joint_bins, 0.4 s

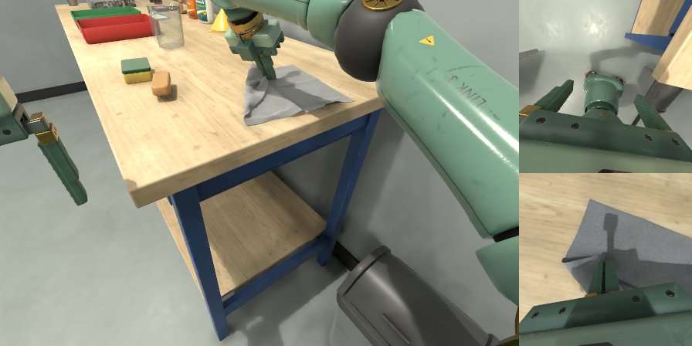R joints 133 21 -117 35 123 -113 110, 754 -408 923, 12 -49 -86, -91 -41 11, 2. L joints 140 21 -94 90 164 -122 112, 526 68 944, -13 0 -99, 0 -100 0, 110. Torso joints 100. Camera 259 -47 1134, 63 -42 -65, -56 -83 0

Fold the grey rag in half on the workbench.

139 134 126 154 117 138 146 12 128 128 128 128 128 128 128 255 128
